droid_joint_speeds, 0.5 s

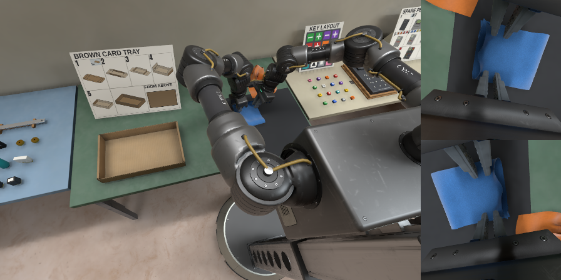R joints 87 2 -118 72 -51 8 69, 564 -15 812, 2 19 -98, 100 8 3, 12. L joints 86 12 -116 81 -52 3 73, 558 78 812, 3 -19 -98, -100 -5 -2, 12. Torso joints 750. Base. Camera -11 393 1606, 46 -15 -88, -22 -97 4

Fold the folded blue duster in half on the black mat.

[-0.04, -0.01, -0.01, -0.05, 0.02, 0.00, -0.03, 0.89, -0.04, -0.02, -0.01, -0.06, 0.02, -0.01, -0.04, 0.89, 0.000, 0.000, 0.000, 0.000]
